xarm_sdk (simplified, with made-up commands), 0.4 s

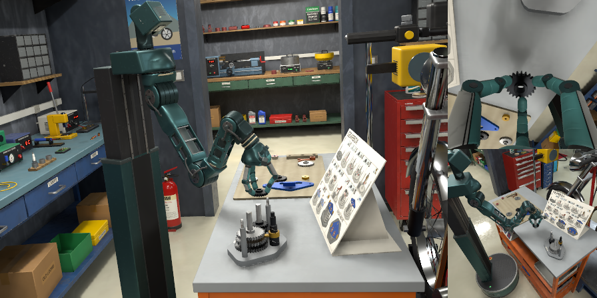R 510 -69 104, 0 0 -100, -96 -28 0, 43, tips 0 -30 150, 24 14 150, -28 16 151. Base. Camera 1264 -1413 633, -53 81 -24, 85 53 -9
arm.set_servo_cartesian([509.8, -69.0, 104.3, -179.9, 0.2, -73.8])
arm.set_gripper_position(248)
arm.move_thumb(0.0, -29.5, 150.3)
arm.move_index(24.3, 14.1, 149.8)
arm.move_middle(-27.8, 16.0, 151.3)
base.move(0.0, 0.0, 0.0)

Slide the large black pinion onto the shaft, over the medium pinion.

arm.set_servo_cartesian([547.9, -149.4, 149.1, -180.0, 0.1, -80.7])
arm.set_gripper_position(160)
arm.move_thumb(0.0, -12.7, 143.0)
arm.move_index(3.8, 2.0, 139.0)
arm.move_middle(-3.0, 1.6, 138.6)
